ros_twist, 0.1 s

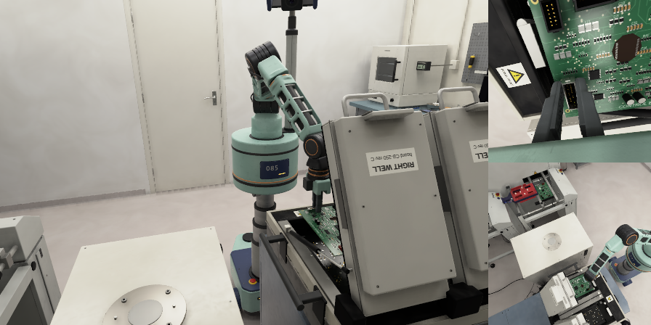R 651 -27 1003, 2 0 -100, 100 -2 2, 15. Camera 1481 -462 1523, -91 22 -35, 24 97 -3

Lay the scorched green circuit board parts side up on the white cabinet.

twist: {linear: {x: -0.132, y: -0.110, z: 0.123}, angular: {x: 0.01, y: 0.00, z: -0.44}}
gripper: {position: 0.000}
